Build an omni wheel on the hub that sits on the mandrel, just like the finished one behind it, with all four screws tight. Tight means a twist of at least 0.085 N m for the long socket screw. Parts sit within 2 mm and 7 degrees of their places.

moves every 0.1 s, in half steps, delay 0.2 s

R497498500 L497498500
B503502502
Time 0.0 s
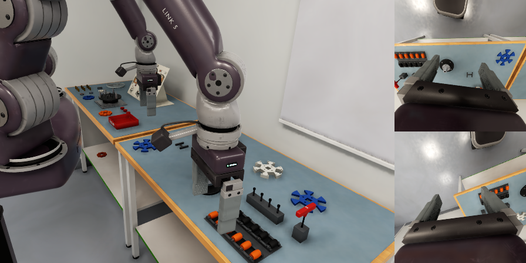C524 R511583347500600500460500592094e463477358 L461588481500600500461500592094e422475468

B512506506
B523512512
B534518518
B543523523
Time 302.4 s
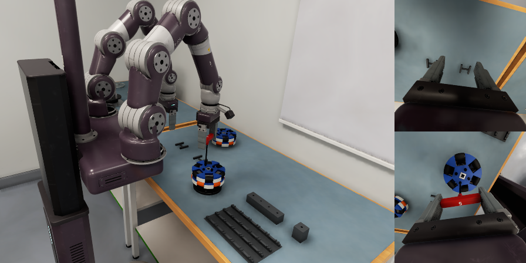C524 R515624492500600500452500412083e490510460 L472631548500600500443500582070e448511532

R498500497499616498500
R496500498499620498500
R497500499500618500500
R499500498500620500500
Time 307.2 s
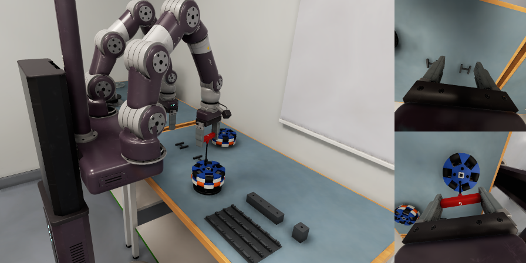C524 R515622492500600500455500411083e489509458 L472631548500600500443500582070e448511532

R497502499502380499500
R497504499502390499500
R499506498500440500500
R499506498500492500500
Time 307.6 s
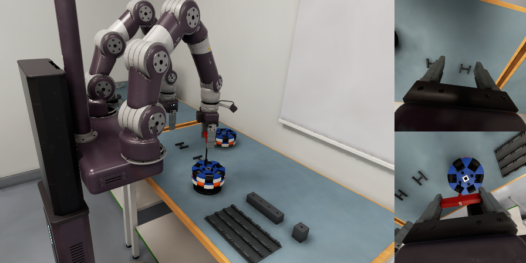C524 R515622492501600500539500408083e489510459 L472631549500600500443500582070e448511532

R499506498500512500500
R499504498500518500500
R499502498500556500500
R498500497500596500500
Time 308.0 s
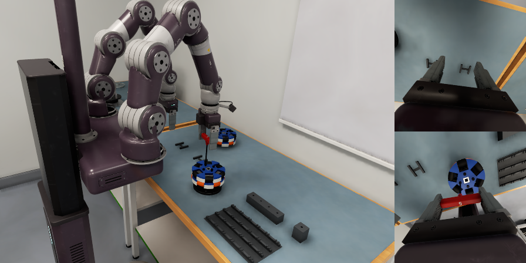C524 R515624492500600500538500408083e490511460 L472631549500600500443500582070e448511532

R498500497499614498500
R498500497499618498500
R498500497500620500500
R498498497500620500500
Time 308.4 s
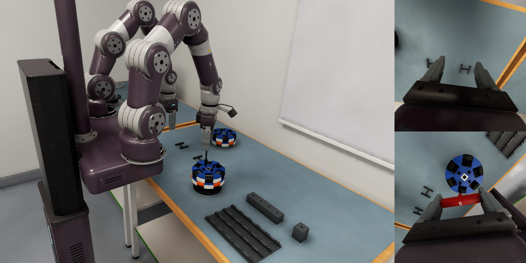C524 R515624492500600500461500408083e489511460 L472631549500600500443500582070e448511532

R497498499500620500500
R497498499500620500500
R497500499500618500500
R497500499501618502500
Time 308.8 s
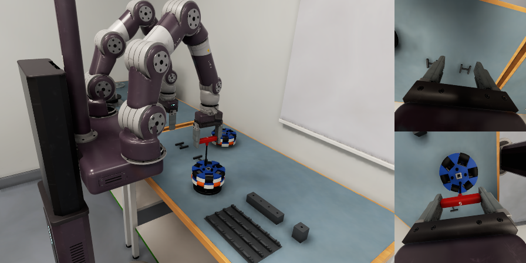C524 R515624492501600500404501472083e489511459 L472631549500600500443500582070e448511532

R497500499501620502500
R497500499500620500500
R497500499500620500500
R497500499500620500500
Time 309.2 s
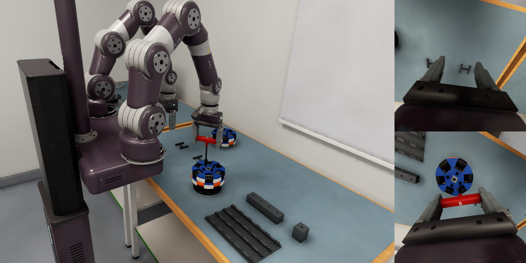C524 R515624492500600500418500557083e489511460 L472631549500600500443500582070e448511532

R499500498500620500500
R500498500500620500500
R500500500500620500500
R500500500500620500500
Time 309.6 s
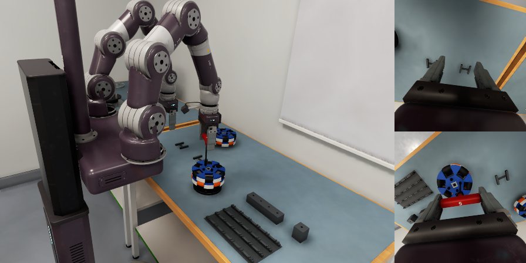C524 R515624492500600500493500600083e489511460 L472631549500600500443500582070e448511532

R499500498502618499500
R499500498501618497500
R500500500499620498500
R500500500500620500500
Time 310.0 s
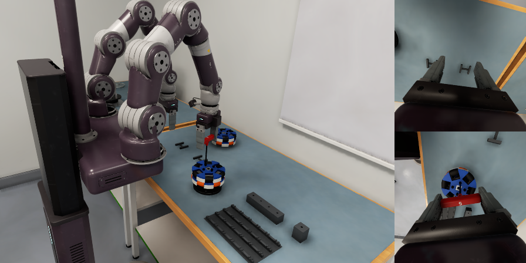C524 R515624492500600500573500568083e490511460 L472631548500600500443500582070e448511532

R499500498500620500500
R499502498500612500500
R499502498500570500500
R499502498500526500500
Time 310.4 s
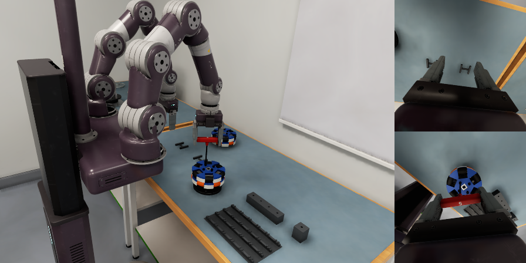C524 R515624493500600500599500488083e490511460 L472631548500600500443500582070e448511532

hold
hold
R499496498502492499500
R499490498502486499500
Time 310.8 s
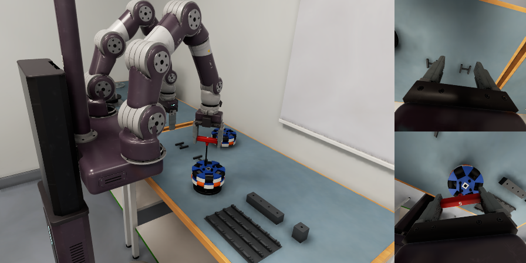C524 R515624493499600500597500476083e490511460 L472631549500600500443500582070e448511532

R499486498500484500500
R497486499499476498500
R497490499500440500500
R497494499500402500500
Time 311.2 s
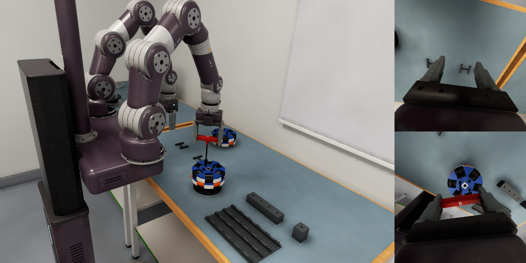C524 R515622492500600500599500489083e489510459 L472631548500600500443500582070e448511532

R497498499500384500500
R496500498501382502500
R498498497501382502500
R498498497501382502500
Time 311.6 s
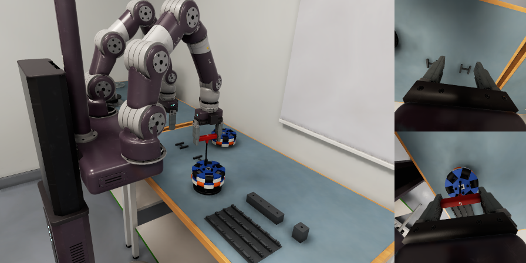C524 R515622493500600500577500563083e489510459 L472631549500600500443500582070e448511532

R499498498500382500500
R499498498502380499500
R498498497501380502500
R498498497500380500500
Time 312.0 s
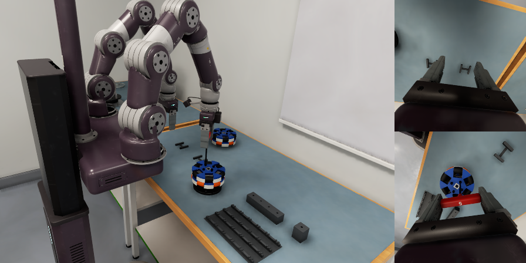C524 R515622492500600500500500600083e488510458 L472631549500600500443500582070e448511532

R499498498500380500500
R499500498500380500500
R501498497500382500500
R501498497500382500500
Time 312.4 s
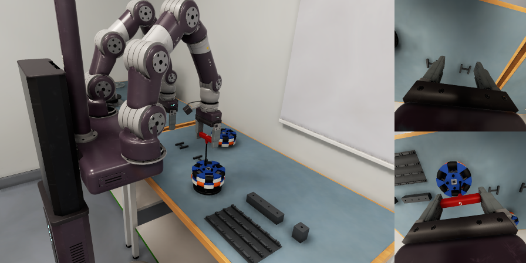C524 R515622492500600500422500563083e488510458 L472631548500600500443500582070e448511532

R499498498500380500500
R499498498500380500500
R499498498501380502500
R501498497501380502500
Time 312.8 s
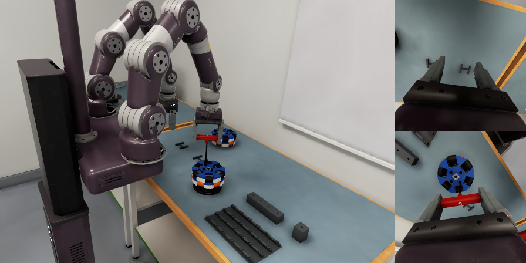C524 R515622492500600500402500479083e488510458 L472631548500600500443500582070e448511532

R501498497502380499500
R499498498502380499500
R498498501500380500500
R498500501500380500500
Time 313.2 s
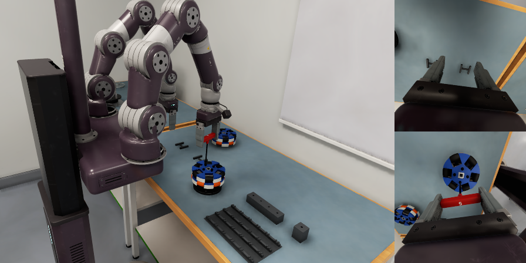C524 R515622492500600500455500411083e489510458 L472631548500600500443500582070e448511532

R500502500502380499500
R499504498503390501500
R499506498501440502500
R499506498500492500500
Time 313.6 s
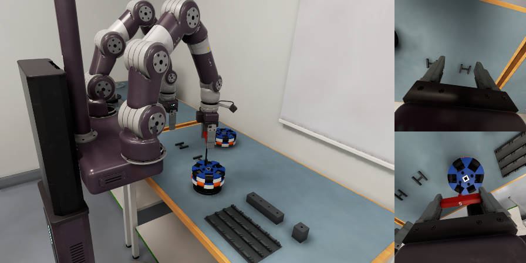C524 R515623492500600500545500410083e489510459 L472631549500600500443500582070e448511532

R499506498500512500500
R497504499500518500500
R498502497499556498500
R498500497499596498500
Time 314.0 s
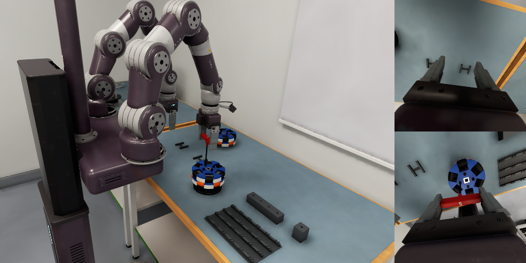C524 R515624492500600500538500408083e490511460 L472631549500600500443500582070e448511532

R498498497500614500500
R498498497500618500500
R498500497498620501500
R498500497498620501500
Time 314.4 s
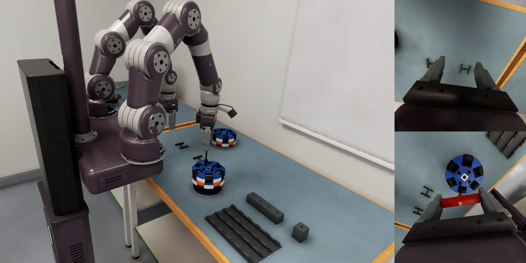C524 R515624492500600501462501408083e489511459 L472631549500600500443500582070e448511532

R496500498498618501500
R496500498498618501500
R497500499498620501500
R497500499500620500500
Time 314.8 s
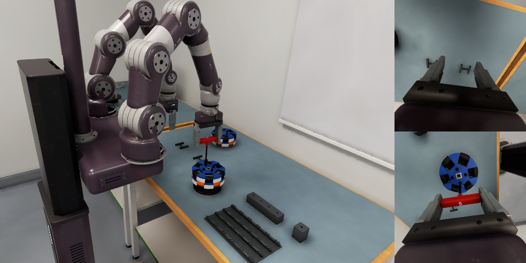C524 R515624492500600500404500471083e489511460 L472631549500600500443500582070e448511532

R497500499500620500500
R497498499500620500500
R497498499500620500500
R497500499500620500500
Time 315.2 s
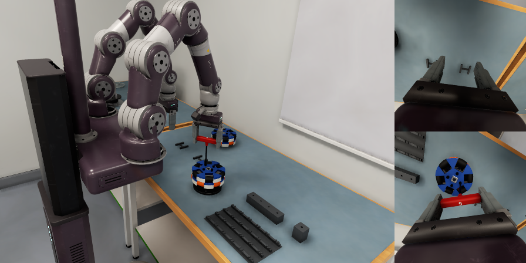C524 R515624492500600500418500557083e489511460 L472631548500600500443500582070e448511532

R499500498500620500500
R499500498500620500500
R499500498500620500500
R499500498500618500500
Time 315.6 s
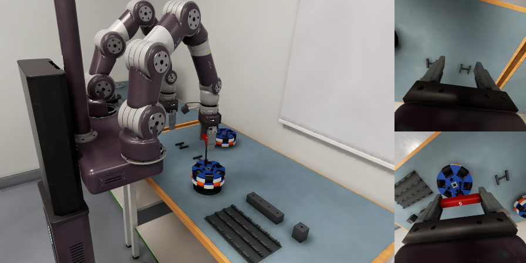C524 R515624492500600500493500600083e490511460 L472631549500600500443500582070e448511532

R499500498500620500500
R499500498500620500500
R500500500499618498500
R500500500499620498500
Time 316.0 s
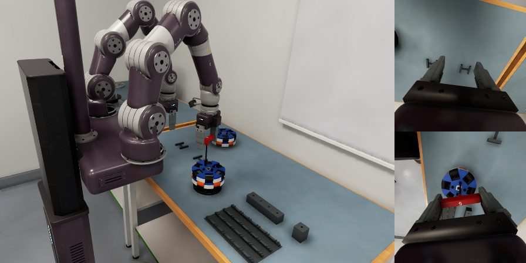C524 R515624492500600500573500568083e490511460 L472631549500600500443500582070e448511532

R499500498500620500500
R501502497500612500500
R499502498500572500500
hold
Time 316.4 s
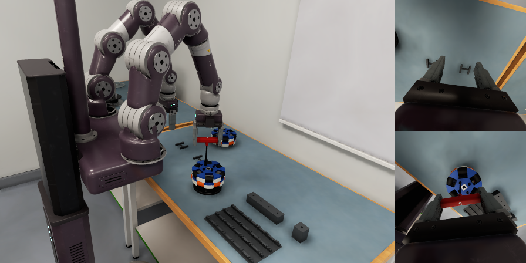C524 R515624492500600500599500488083e490511460 L472631548500600500443500582070e448511532

hold
hold
R499496498500494500500
R499490498500488500500
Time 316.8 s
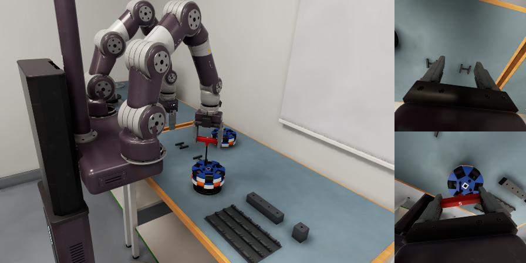C524 R515624493500600500597500477083e490511460 L472631549500600500443500582070e448511532

R499486498500484500500
R497484499500474500500
R497490499500440500500
R497496499502402499500
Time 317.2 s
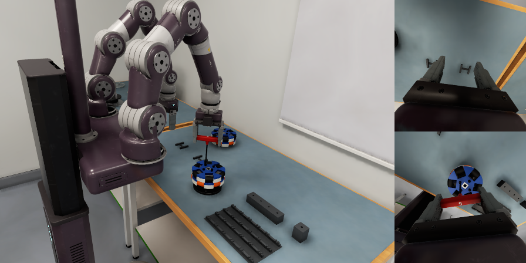C524 R515622492500600500599500489083e489510459 L472631548500600500443500582070e448511532

R499498498503384501500
R499498498501382502500
R499498498500382500500
R496498498500382500500
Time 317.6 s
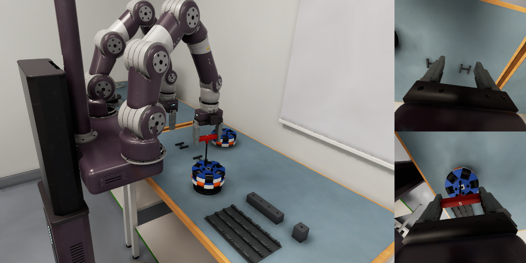C524 R515622493500600500578500563083e489510459 L472631549500600500443500582070e448511532

R496498498500380500500
R498498497500380500500
R498500497501382502500
R498500497501382502500
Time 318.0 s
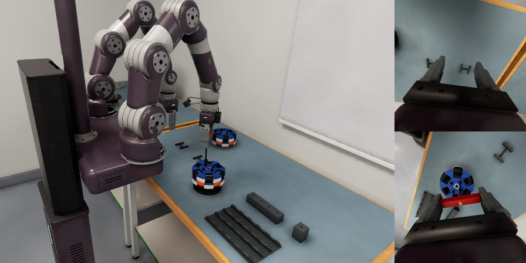C524 R515622492500600500500500600083e488510459 L472631548500600500443500582070e448511532

R499498498500380500500e502496503
R501498497500380500500
R501498497500380500500
R499498498502380499500
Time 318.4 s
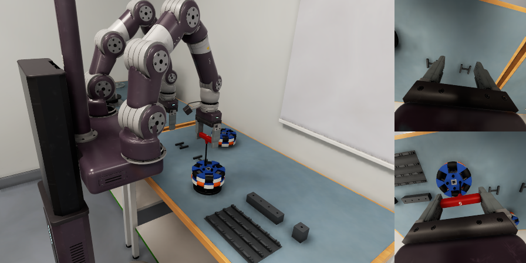C524 R515622492500600500422500563083e489509459 L472631549500600500443500582070e448511532

R499498498502380499500
R498498497500380500500
R501498497500380500500
R502498499500382500500
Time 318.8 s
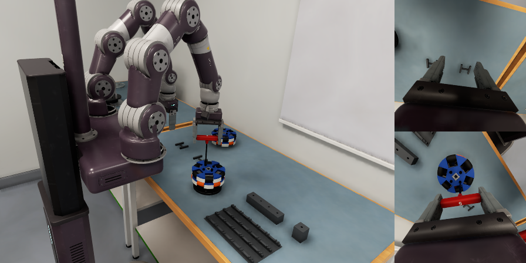C524 R515622492500600500402500479083e489509459 L472631548500600500443500582070e448511532

R500498500500382500500
R499498498500380500500
R499498498502380499500
R500498500503380501500
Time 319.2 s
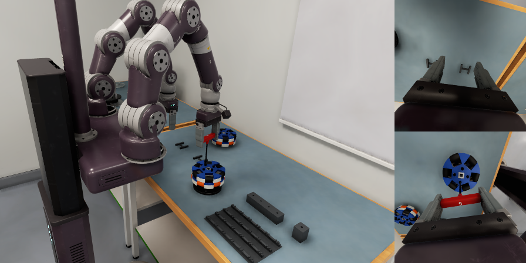C524 R515622492500600500455500411083e489509459 L472631549500600500443500582070e448511532

R498502501501380502500
R497504499500390500500
R499506498500438500500
R499506498500492500500
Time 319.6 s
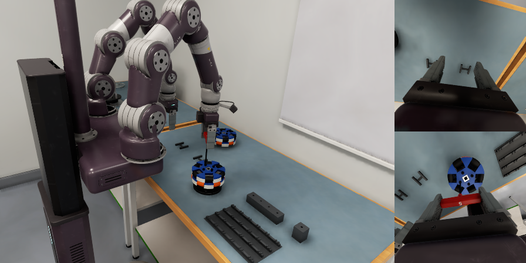C524 R515623492500600500539500408083e489510459 L472631548500600500443500582070e448511532

R499506498502514499500
R499504498502520499500
R498502497500554500500
R498500497500594500500
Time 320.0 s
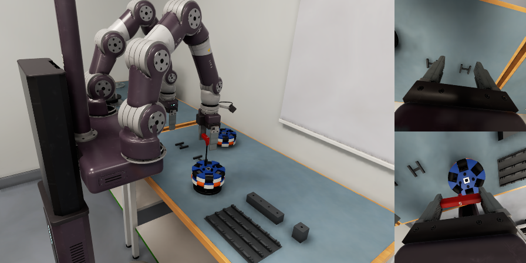C524 R515624492500600501537501407083e490510460 L472631548500600500443500582070e448511532

R498500497497614499500
R499500498498618501500
R498500497498620501500
R496498498500620500500
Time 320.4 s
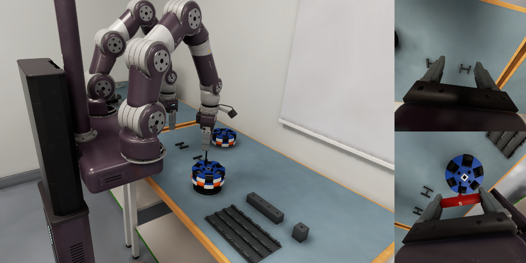C524 R515624492500600500462500408083e490511460 L472631549500600500443500582070e448511532

R496498498500620500500
R496500498498620501500
R497498499498618501500
R497498499498618501500
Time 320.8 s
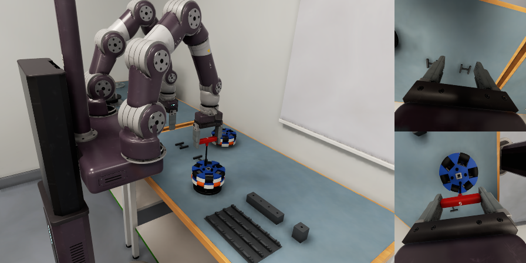C524 R515624492500600500401500483083e490510460 L472631548500600500443500582070e448511532

R497498499500620500500
R497498499500620500500
R497498499500618500500
R497500499501618502500
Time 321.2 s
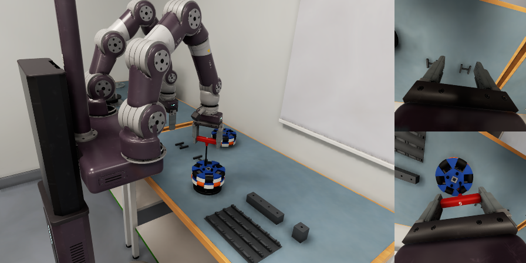C524 R515624492500600500418500557083e490511460 L472631548500600500443500582070e448511532

R497500499500620500500
R497500499500620500500
R499500498500620500500
R499500498500620500500
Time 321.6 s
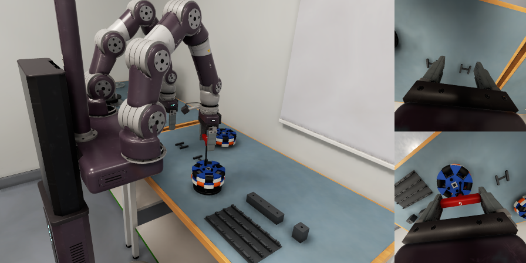C524 R515624492500600500492500600083e490511460 L472631549500600500443500582070e448511532

R500500500500620500500
R499498498500620500500
R499498498500620500500
R499500498500620500500
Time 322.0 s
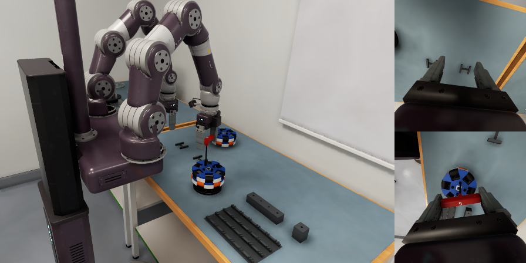C524 R515624493500600500573500568083e490511460 L472631549500600500443500582070e448511532

R499500498498618501500
R499502498498612501500
R499502498500570500500
R499502498500526500500
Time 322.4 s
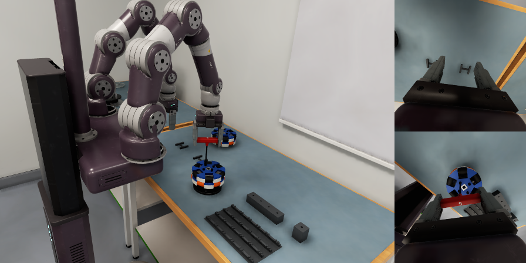C524 R515625493499600500599501488083e490511460 L472631548500600500443500582070e448511532

hold
hold
R497496499500492500500
R497490499500486500500
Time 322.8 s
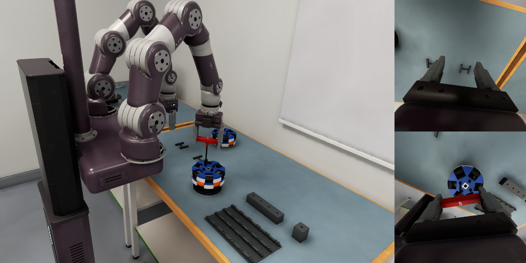C524 R515625493499600500597501476083e490511460 L472631549500600500443500582070e448511532

R497486499500482500500
R496486498502476499500
R498490497502442499500
R499494498500402500500
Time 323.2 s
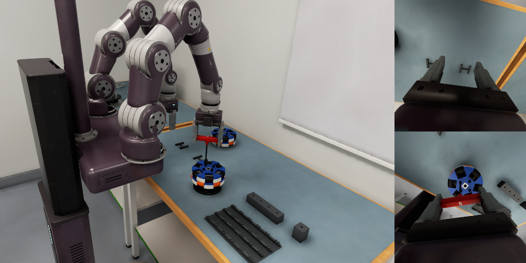C524 R515623492500600500599500489083e489510459 L472631548500600500443500582070e448511532

R500498500500384500500
R497498499500382500500
R496498498500382500500
R496498498501382502500
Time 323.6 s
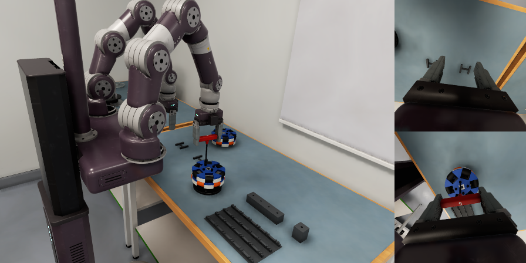C524 R515622493500600500577500563083e489509459 L472631549500600500443500582070e448511532

R499498498501380502500
R499498498500380500500
R498498497502382499500
R498498497500382500500
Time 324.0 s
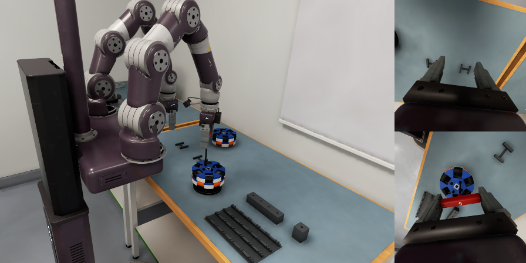C524 R515622492500600500500500600083e489509459 L472631548500600500443500582070e448511532

R500498496500380500500
R499500498500380500500
R499500498500380500500
R499498498500380500500
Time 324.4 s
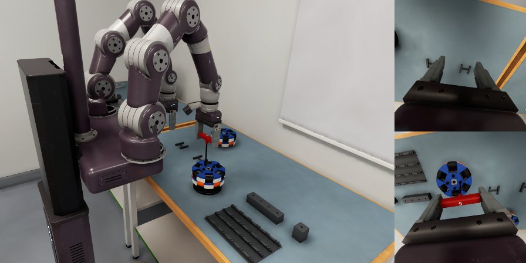C524 R515622492500600500422500563083e489509459 L472631548500600500443500582070e448511532

R501498497500380500500
R501498497500380500500
R501498497500382500500
R499498498500380500500
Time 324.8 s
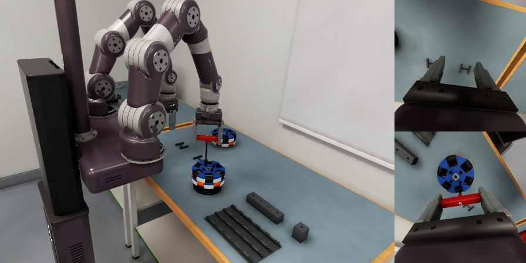C524 R515622492500600500402500479083e489509459 L472631548500600500443500582070e448511532

R499498498500380500500
R500498500501380502500
R500498500503380501500
R500498500502380499500
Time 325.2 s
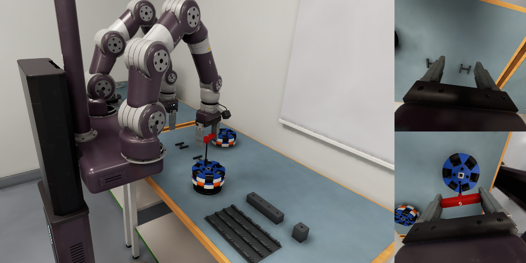C524 R515622492500600500455500411083e489510459 L472631548500600500443500582070e448511532

R499500498502380499500
R497504499500390500500
R497508499500440500500
R499508498500492500500
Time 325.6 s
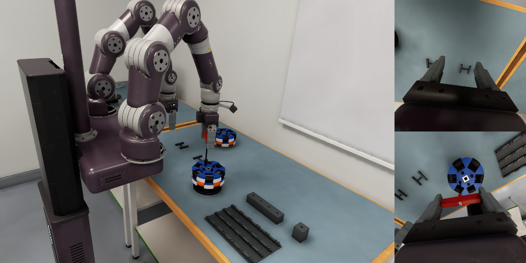C524 R515623492500600500539500408083e489510459 L472631548500600500443500582070e448511532

R499506498500512500500
R499504498500520500500
R498502497500556500500
R498500497500596500500
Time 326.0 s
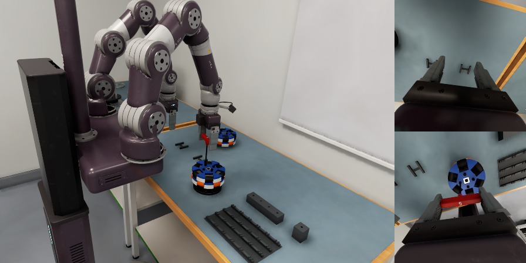C524 R515624492500600500538500407083e490511460 L472631549500600500443500582070e448511532

R498498497500614500500
R498498497498618501500
R498498497498618501500
R496498498498618501500
